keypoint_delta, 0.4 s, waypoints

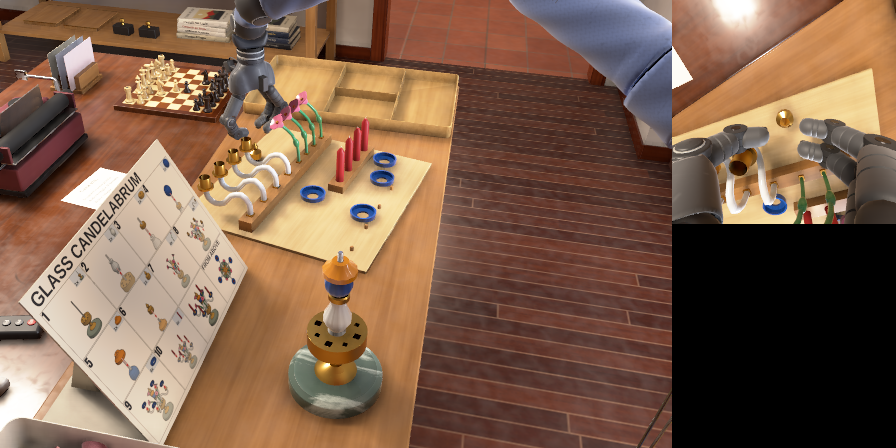R -168 784 1408, 0 100 -1, 72 1 69, 34, tips 0 -29 159, 15 27 160, -15 28 160. Base. Camera 861, 2 59 80, 100 -3 0

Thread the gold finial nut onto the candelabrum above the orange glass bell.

R501565500495500498502500504t500500500i500500500m500501500 B500500500
